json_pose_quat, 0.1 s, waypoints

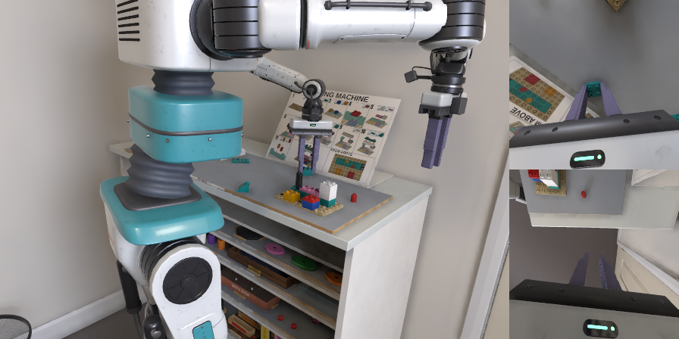R 576 -242 156, -1 0 -100, 99 17 0, 26. L 517 149 27, -1 -1 -100, -91 42 0, 30. Base. Camera -243 -771 395, 50 81 -30, 86 -51 5
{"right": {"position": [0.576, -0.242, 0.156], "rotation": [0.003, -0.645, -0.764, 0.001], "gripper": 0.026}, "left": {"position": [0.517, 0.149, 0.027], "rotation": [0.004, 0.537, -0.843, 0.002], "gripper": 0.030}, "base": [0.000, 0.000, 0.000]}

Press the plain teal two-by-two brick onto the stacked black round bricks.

{"left": {"position": [0.514, 0.146, 0.062], "gripper": 0.000}, "base": [-0.001, 0.000, 0.000]}
